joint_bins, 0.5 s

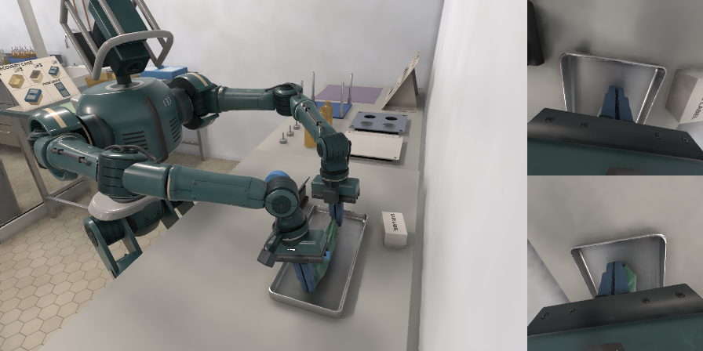R joints 95 2 -111 40 -76 67 111, 664 -50 908, 24 8 -97, -93 -27 -26, 2. L joints 93 26 -101 65 92 -79 -39, 604 182 903, 10 2 -99, 97 20 10, 3. Torso joints 358. Base. Camera 933 -485 1440, -57 67 -48, 77 63 -5

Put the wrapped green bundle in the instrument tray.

126 126 128 124 128 129 126 12 127 128 128 128 128 129 128 13 128 128 128 128
